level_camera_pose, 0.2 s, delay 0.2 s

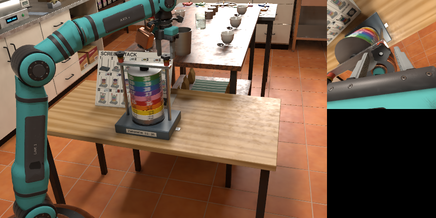R -19 501 1346, 0 100 0, 79 1 -61, 58. Base. Camera 876, -3 49 87, 100 6 0
R495625586500600500579501439058 B500500500

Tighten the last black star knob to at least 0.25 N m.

R495619583500600500593500463058
